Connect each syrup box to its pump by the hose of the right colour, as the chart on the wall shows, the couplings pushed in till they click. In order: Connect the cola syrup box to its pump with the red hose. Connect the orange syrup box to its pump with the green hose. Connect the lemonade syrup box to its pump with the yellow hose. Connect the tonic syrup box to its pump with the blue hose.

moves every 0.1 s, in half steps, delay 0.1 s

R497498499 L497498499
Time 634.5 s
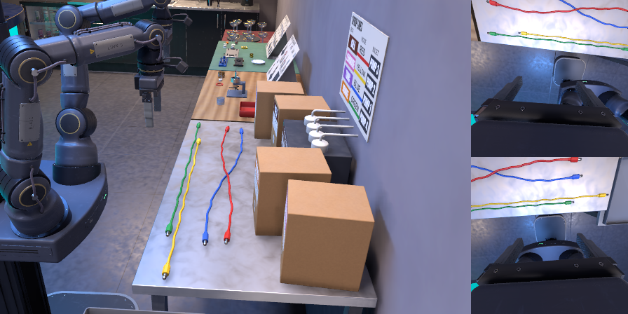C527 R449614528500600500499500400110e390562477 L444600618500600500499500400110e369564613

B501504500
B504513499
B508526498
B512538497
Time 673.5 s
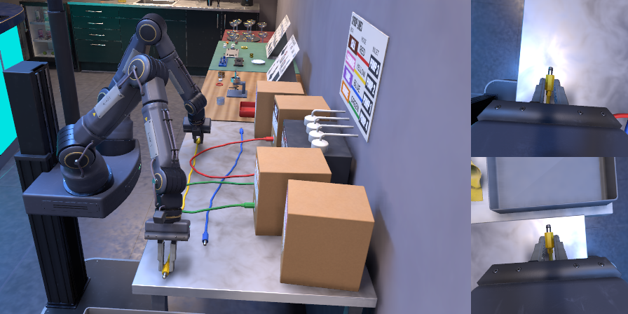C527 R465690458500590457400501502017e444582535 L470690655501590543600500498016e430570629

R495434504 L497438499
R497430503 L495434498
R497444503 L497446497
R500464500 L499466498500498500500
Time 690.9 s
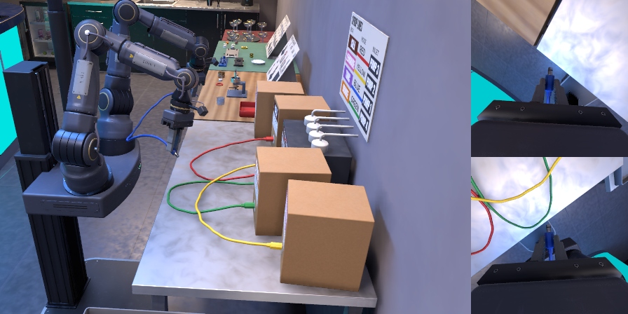C527 R459651554482596478455472415017e396569577 L461652692483595525542530414017e402563660

R576508582513480488500 L548506502487522490500
R584512574512480487500 L553508504490520487500
R591512571510482487500 L555510504492520486500
R591510567510484487500e555534525 L553510503493520488500
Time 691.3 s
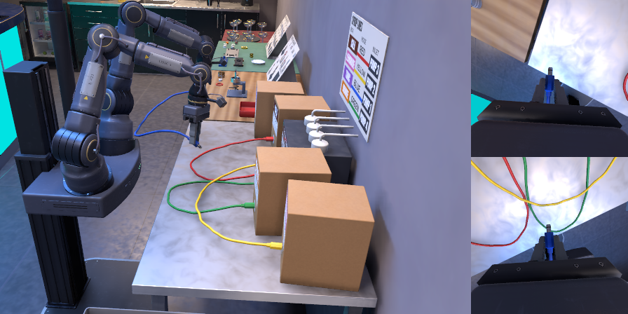C527 R476653571493598484467482407017e404573580 L472653693494598518529519406017e408563658

R594514568509482486500 L555508502491520488500
R591516567509482486500 L555508504490518487500
R589514566509484486500 L556508501490518487500
R591512565509484486500 L556508501492518486500
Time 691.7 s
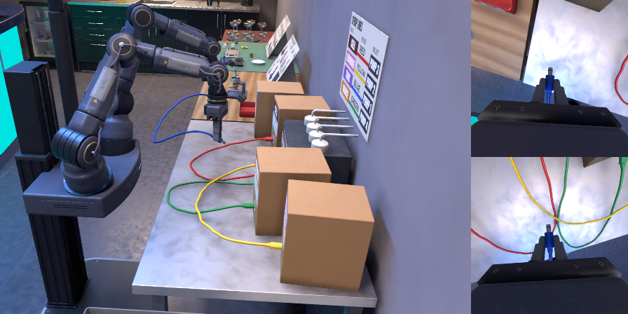C527 R496656586504599489479490403017e415580585 L485656694505599511517511402017e415565658

R591512565509484486500 L555508502493518488500
R594514568509482486500 L556510501492518486500
R594522562508484482500 L559522502491518484500
R592536553507486480500e556564512 L562534503493516481500
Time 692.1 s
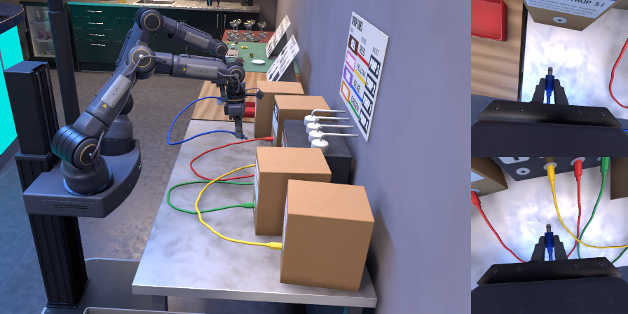C527 R518659601516599496492497400017e432593587 L499660694517599503502503400017e425570660

R586558537505490474500e543562517 L565556500495510476500
R581574519503494471500e531558518 L565572496498506473500
R565574506504498473500 L553574494500502474500
R549566500501500476500 L543564496501500476500
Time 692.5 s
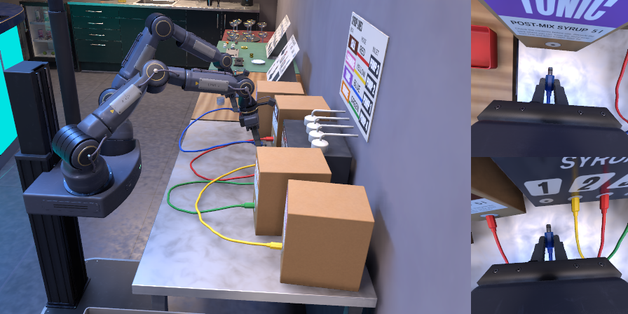C527 R534673607533594499497500400017e439604590 L513674694533594499497500400017e433576664

R533550497501500480500 L530550494499500481500
R522534496501500487500 L518532497499500487500
R509516496 L507514497
R502506495 L501504497501500497500
